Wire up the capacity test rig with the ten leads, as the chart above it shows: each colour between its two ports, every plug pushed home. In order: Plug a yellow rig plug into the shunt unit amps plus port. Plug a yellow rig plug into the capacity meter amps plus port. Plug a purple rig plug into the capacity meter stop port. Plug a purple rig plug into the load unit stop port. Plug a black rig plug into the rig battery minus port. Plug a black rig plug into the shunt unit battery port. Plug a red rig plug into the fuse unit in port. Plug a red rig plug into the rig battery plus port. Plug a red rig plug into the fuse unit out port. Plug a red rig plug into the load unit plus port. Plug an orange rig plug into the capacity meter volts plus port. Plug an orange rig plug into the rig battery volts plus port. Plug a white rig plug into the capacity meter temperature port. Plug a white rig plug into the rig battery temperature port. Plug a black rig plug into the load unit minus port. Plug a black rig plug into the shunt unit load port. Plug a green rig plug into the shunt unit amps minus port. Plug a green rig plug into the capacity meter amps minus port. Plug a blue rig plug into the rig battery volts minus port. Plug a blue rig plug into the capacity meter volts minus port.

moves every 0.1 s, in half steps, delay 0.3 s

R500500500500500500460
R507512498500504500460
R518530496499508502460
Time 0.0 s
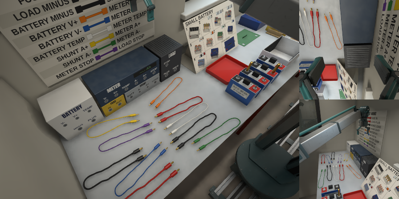C552 R488573410500600499438501578096e509525401

R539556493499516502460
R557582491497524503460
R569604492497532503460
R577622494498540506471
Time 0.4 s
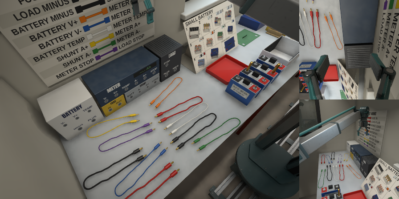C552 R489576409500600499440501580074e510526401

R582632498498546506500
R583634501498550506500
R583634501498552506500
R580634502498554506500
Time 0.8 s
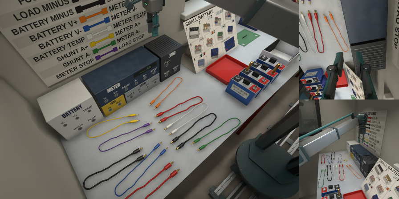C552 R499591408497600498454501589024e520539400

R579638506498554506500
R577638512500556506500
R573640516500556506500
R569642521500556506500
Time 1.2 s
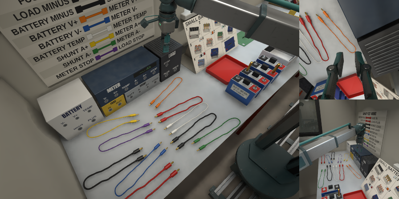C552 R512612408494600498479501598024e535558399

R560640527500554506500
R554636533502554505500
R546628536502554505500
R543622539502556505500
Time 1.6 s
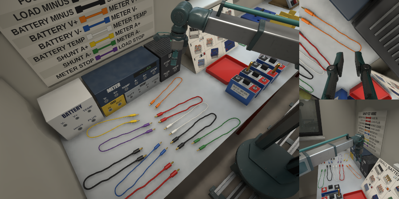C552 R522633410490600500509501600024e548577399

R537608537502554505500
R531592531503550503500
R520566520501538503500
R512540513
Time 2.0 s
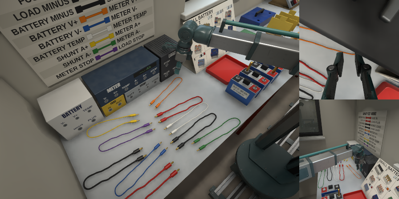C552 R529653415488599504537501593024e556595401

hold
hold
hold
hold
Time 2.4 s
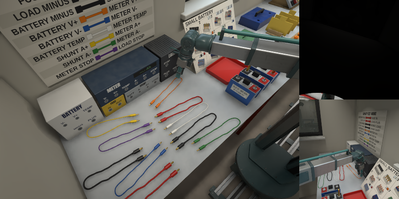C552 R532663419487599507554501584024e560605403

R507510503500506500500
R515520506500510500500
R517526506502512501500
R513528505502510501500
R505524504
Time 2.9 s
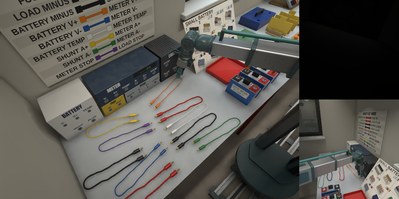C552 R533664419488599507556501583024e561606403

R501522503500504500500
R500516500
hold
hold
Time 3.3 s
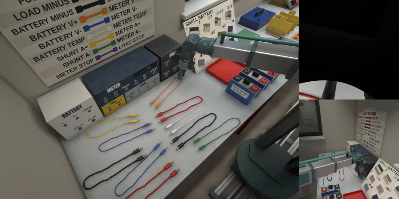C552 R535668420488599509560500580024e563610403

hold
R500502500500500500476
hold
hold
R500502500
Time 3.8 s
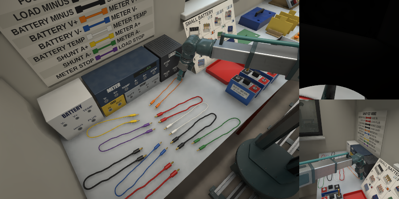C552 R535670420488599509560500580024e563611403

hold
hold
hold
hold
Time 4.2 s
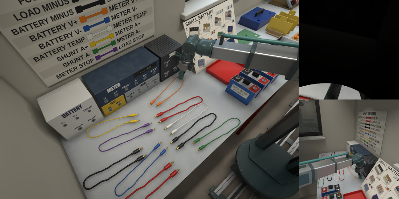C552 R535670420488599509560501580003e563611403

R500496500
R500484500
R500480500
hold
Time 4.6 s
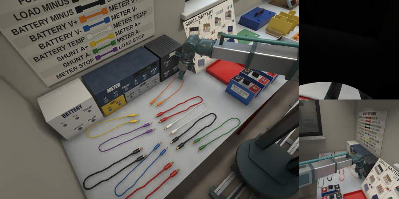C552 R535670420488599509560501580003e563611403

hold
R500496500
hold
hold
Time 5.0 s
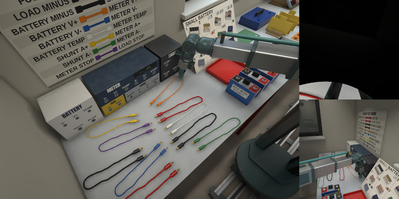C552 R535668420488599509560501580003e563610403

hold
R504468501501506498500
R509436503501512498500
R516402504500518500500
R522386504500524500500
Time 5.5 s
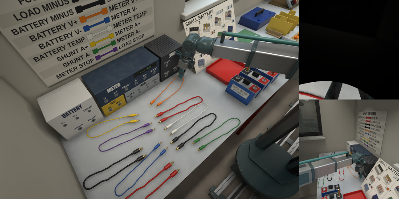C552 R535667420488599509560501580003e563609403

R521376506500528500500
R522374508500534500500
R527374512500538500500
R533376514500542500500
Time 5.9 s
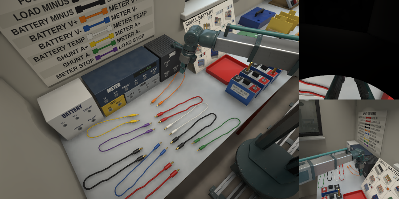C552 R536656420489599510566500575003e564599403

R537386514500544500500
R538398512500546500500
R540414508500548500500
R538428506500548500500
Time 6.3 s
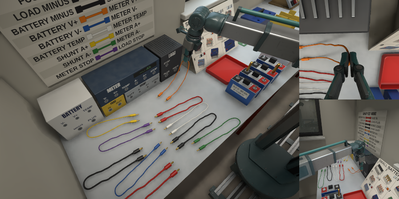C552 R540637422491599512579500561002e567583403

R539442499500548500500
R538452495501548498500
R541462488501548498500
R542472479500548500500
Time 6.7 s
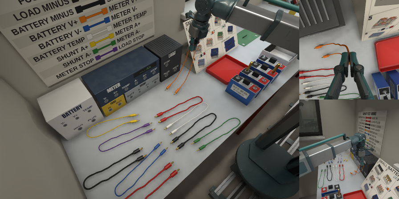C552 R546622423493599513592501540002e570570404

R546484468500548500500
R548498456500548500500
R553514445500548500500
R554532435500546500500
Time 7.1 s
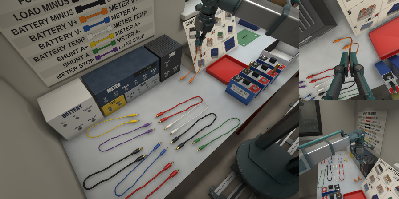C552 R551615422497599515599500516002e574565402

R555550427500544500500
R554564418498540499500
R553576415498536499500
R552582417498532499500
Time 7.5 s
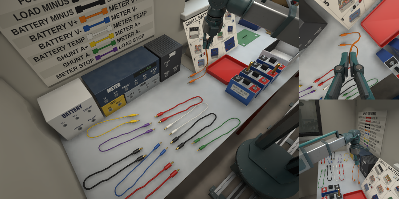C552 R559616415501599515600501491002e580566395

R553588421500530500500
R553594426500526500500
R554596430500524500500
R551598432500520500500
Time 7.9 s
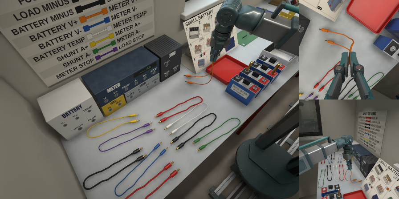C552 R567627403504599514596500471002e587575384

R549600433500520500500
R544602433500518500500
R539604436499516502500
R538604439499512502500
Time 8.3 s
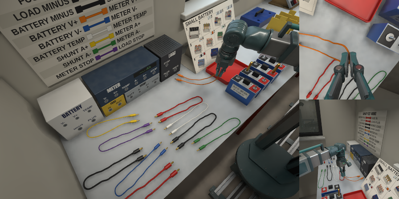C552 R575641392506599514591500458002e595587374

R535594447497510501500
R531578458498506499500
R523556472
R512536485500502500527
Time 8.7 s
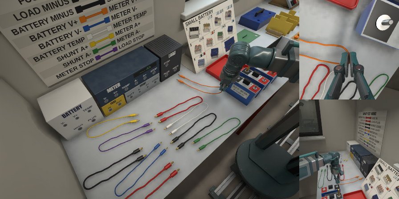C552 R581657382507599514587501451002e601600365

R507520494
hold
hold
hold
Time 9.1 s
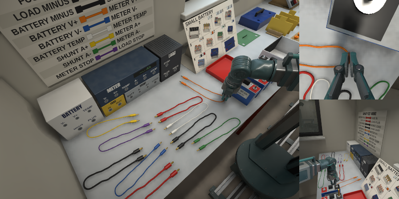C552 R585668377508599513586500448004e605608361

hold
hold
R501494498
R501486498
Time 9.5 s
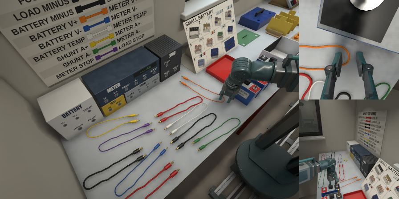C552 R585669377507599513585501448029e605609361

R501468498
R501448498
R499430497
R499422497
R498440499
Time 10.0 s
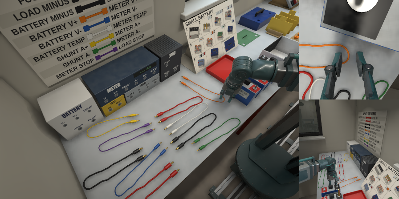C552 R585666376507599513585500448029e605608360

R500464500
R500484500
hold
hold
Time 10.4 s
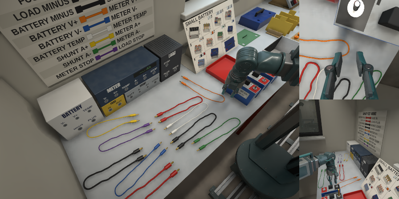C552 R585656376507599513585501448029e605600360

hold
R466500494501502498503
R431500489503504499500
R393500484503508497500
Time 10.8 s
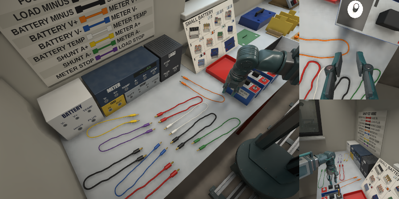C552 R585655376507599513585501448029e605598360

R369500479506512496500
R354498480506516496496
R344498478506518496500
R342500477506520496500
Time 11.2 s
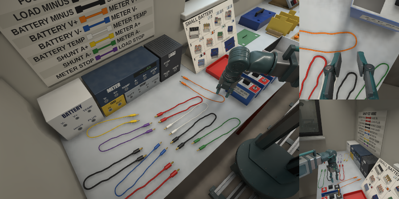C552 R575655375509599514584500446032e597598359

R341502473506522496500
R343502474506522496500
R344498478507524494500
R348496479507526494500
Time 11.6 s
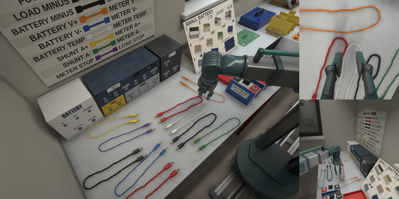C552 R552654372513598516579500438028e573598357

R349496480507528494500
R351496476506528496500
R352498475504528495500
R346502472504526495500
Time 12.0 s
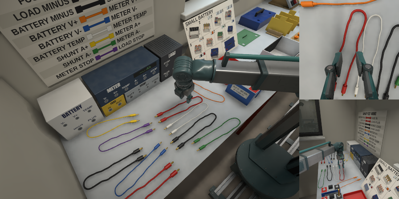C552 R528654369518597518570500429028e547599355

R345506470505526493500
R345506470505526493500
R351506470505524493500
R362510474505522493500
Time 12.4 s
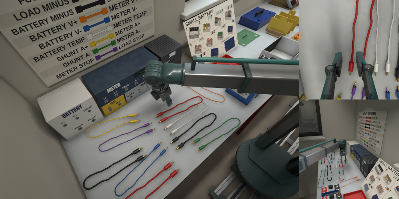C552 R506654365524596517559500419028e521599352

R374514477505522493500
R386522479505520493500
R394528480502518494500
R411534482502514494500
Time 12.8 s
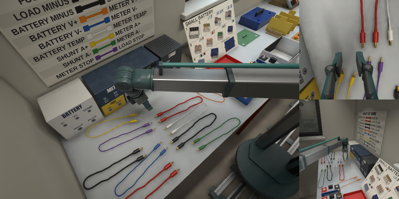C552 R483655361530594516548500412028e495601349

R428538488501510496500
R453530493
hold
R490506498
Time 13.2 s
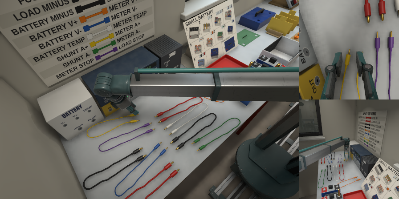C552 R467659359534593515540500408028e476605348

R496502499500500500500
hold
hold
R505510504
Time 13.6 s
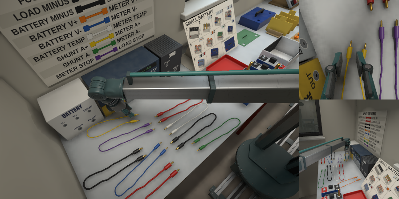C552 R463662358535592514538500408028e469608347

R508522507
R508532507
R505538504
R502532501
